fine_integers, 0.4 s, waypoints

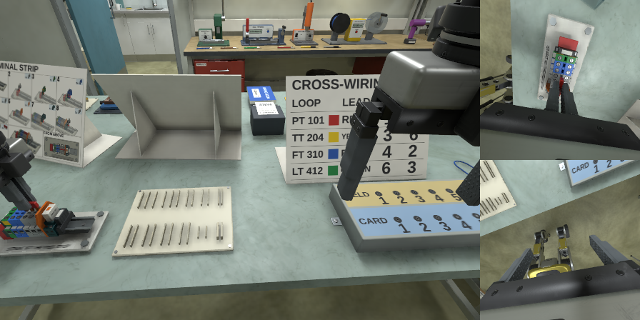R 305 -153 307, 0 0 -100, 0 -100 0, 110. L 437 466 109, 0 -1 -100, 99 11 0, 6. Base. Camera 127 5 469, 80 5 -60, 6 -100 0
30542,-15289,30716,-31404,11,0,11000,43674,46553,10851,20926,23352,-75,572,0,0,0

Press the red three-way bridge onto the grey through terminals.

30545,-15288,30715,-31404,12,1,11000,43680,46513,9691,20943,23344,-77,0,-22,-1,1
